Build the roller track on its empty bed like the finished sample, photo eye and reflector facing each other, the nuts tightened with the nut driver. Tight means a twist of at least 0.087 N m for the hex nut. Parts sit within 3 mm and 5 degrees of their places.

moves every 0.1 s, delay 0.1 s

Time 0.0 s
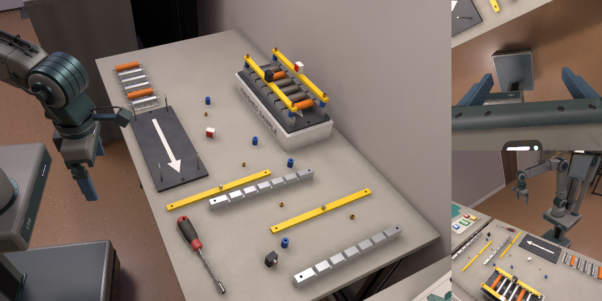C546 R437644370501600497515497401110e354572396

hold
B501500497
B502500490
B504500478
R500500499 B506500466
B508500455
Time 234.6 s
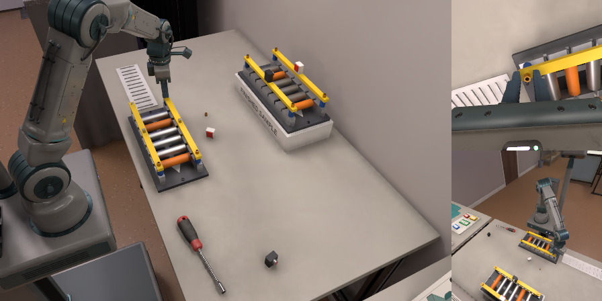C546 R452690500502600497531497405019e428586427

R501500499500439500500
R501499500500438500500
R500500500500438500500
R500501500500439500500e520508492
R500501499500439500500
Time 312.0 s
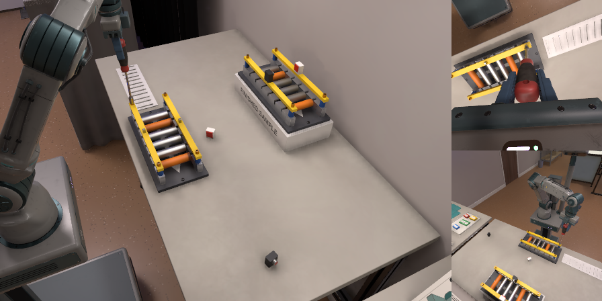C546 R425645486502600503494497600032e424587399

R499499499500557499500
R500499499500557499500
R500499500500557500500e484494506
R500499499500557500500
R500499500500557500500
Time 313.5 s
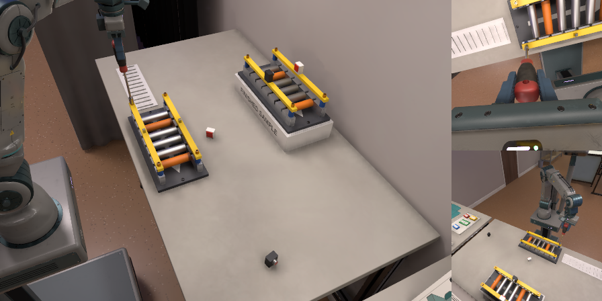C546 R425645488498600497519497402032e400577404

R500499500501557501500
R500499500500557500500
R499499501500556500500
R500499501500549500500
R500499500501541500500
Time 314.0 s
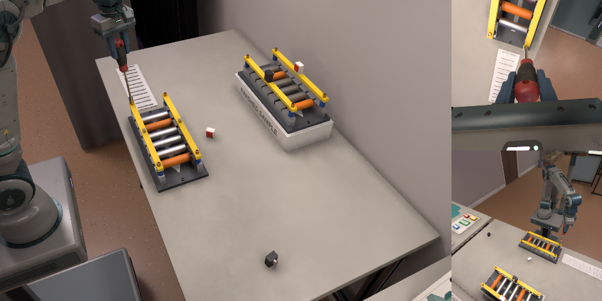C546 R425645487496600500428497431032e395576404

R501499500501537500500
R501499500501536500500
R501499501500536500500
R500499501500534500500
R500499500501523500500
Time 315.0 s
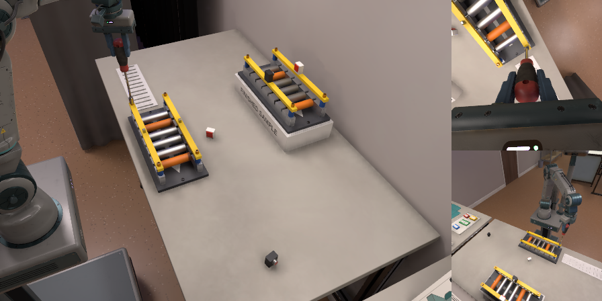C546 R425645487497600503400497501032e392575404

R500492500501493500500
R500489500500495500500
R501486500500487500500e504501497
R502486500500475501500
R505489499500460502500
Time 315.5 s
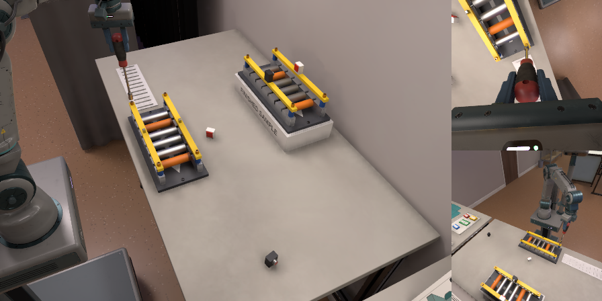C546 R426640487497600502402497482032e392575404

R506492499499449503500
R508494499498442502500
R508496500498440502500
R508497499498440501500
R509498498497441501500
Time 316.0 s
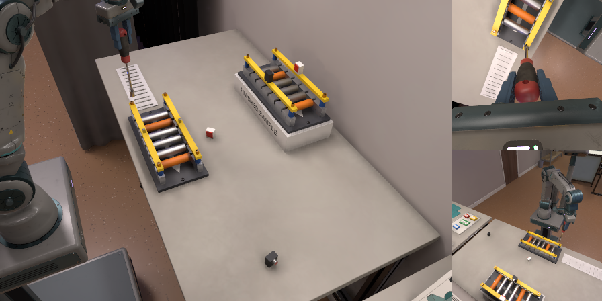C546 R429637487494600495456493411032e399577406

R510499498497441500500e518507505
R510500499497440500500
R510500499497440499500
R510500500497441499500
R510500500498441498500
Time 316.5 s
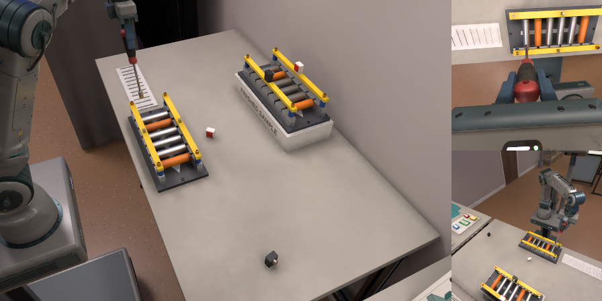C546 R434637487505599488555487418032e406580408

R511501500498440498500
R511501500499440497500e506499488
R511502501499441497500
R511502502500441497500
R510503503501441497500
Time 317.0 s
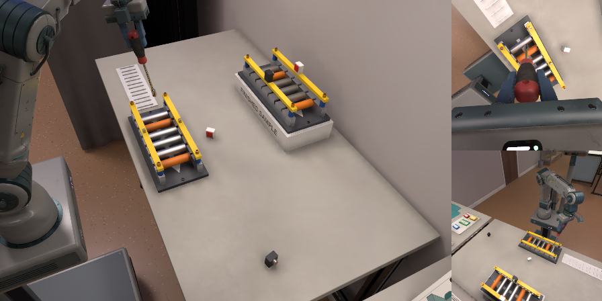C546 R439638488518598498598482507032e409580404

R509504503501443498500e511501481
R509505502501447498500e517504481
R508509501501462498500
R505511501501478499500
R501508501500491500500
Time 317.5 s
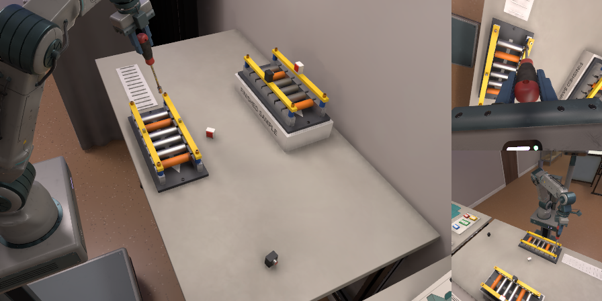C546 R443641488516598515559478578032e415581396

R501503500500497500500
hold
hold
R501501503
R503503506
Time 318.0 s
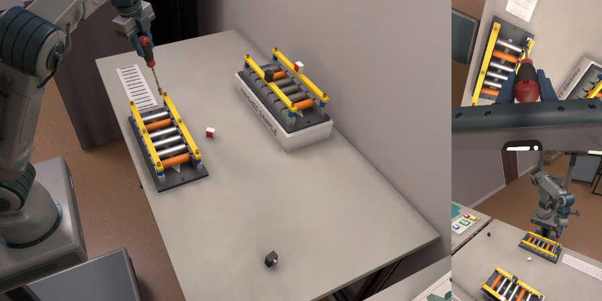C546 R443643488515598516555478580032e416582395

R505504508
R506504508
R504504504
R501503502
R501501501
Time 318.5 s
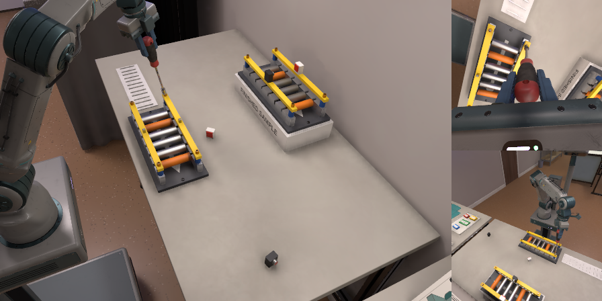C546 R445645492515598516555478580032e419584398

R503501504
R503501506
R502501506
R504500505500500500500
R507499504499500501500
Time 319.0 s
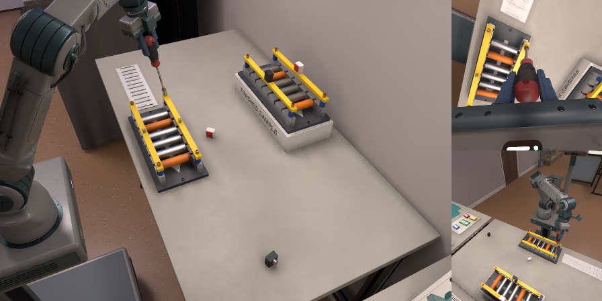C546 R446645493514598514556480581032e421585400

R509498508497500503500
R509498511495500504500
R508500513493500504500
R507501512492500505500
R504501508495500503500
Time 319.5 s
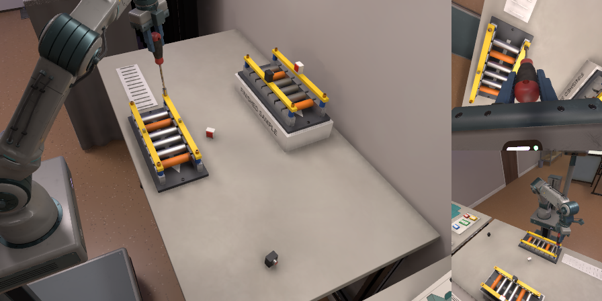C546 R450645498506600504557493582032e427592410

hold
hold
R500499499
R500500500500503501500
R500500500500522501500
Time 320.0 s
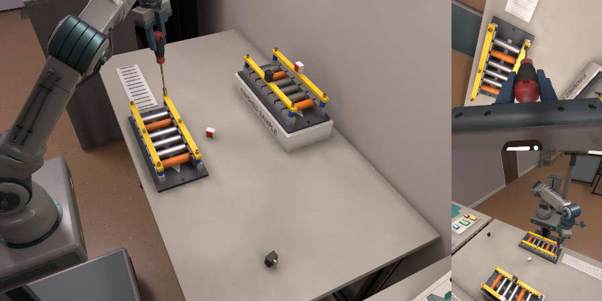C546 R450645499504600501557497582032e428595415

R500500500500542500500
R499499500500554500500e492497506
R499499500500556500500
R499499500500556500500
R499499500500555500500
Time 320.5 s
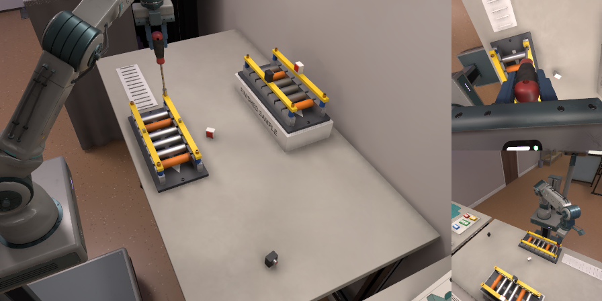C546 R451645500503600497598497518032e425594418

R499499500500555500500
R500499500500556501500
R499500500500556501500e494496501
R499500500500556500500
R499500500500556500500
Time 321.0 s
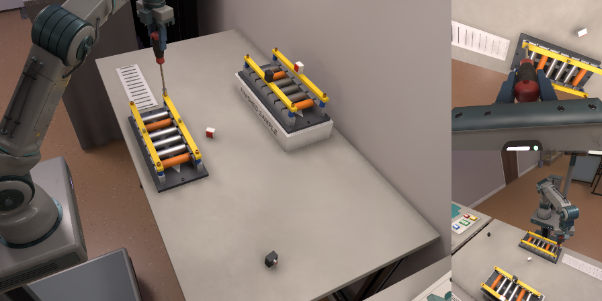C546 R451645500500600495570497428032e420592419

R499499500500556500500
R499499501500556501500
R499499500500556500500e492496499
R499499500501556500500
R500499500501556501500
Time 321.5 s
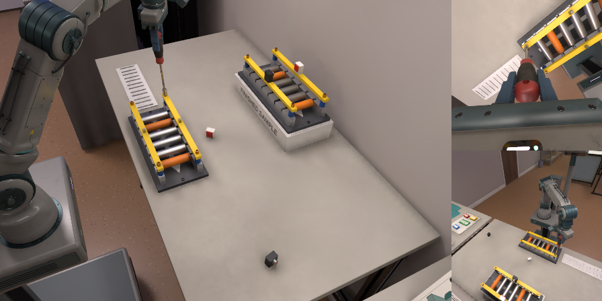C546 R451645500497600497478497402032e415589420

R501499501501556501500
R500499502500554501500
R500499501500548500500
R500499501501541500500
R500500500501537500500
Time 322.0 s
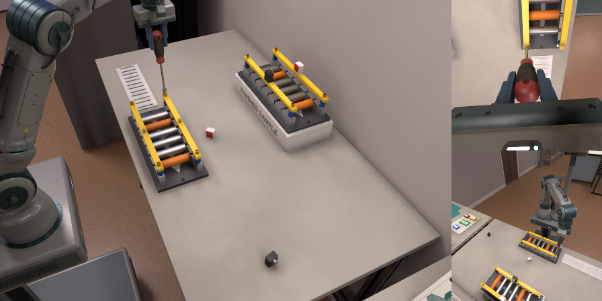C546 R452645499496600501409497458032e410587420

R500500501501536500500
R500500501501537500500
R500500501501535500500
R500500501501523500500
hold
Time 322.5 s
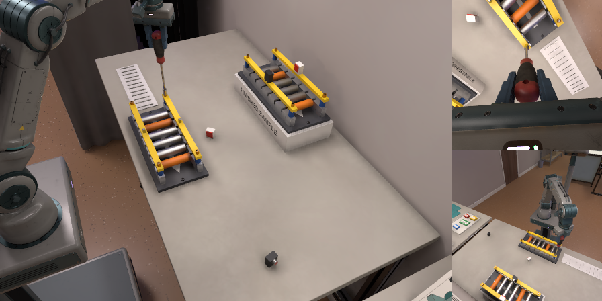C546 R451645499498600503402497518032e406586421

hold
hold
R500499500501496500500
R500497500501492500500
R500493500501493500500
R501488499501495500500
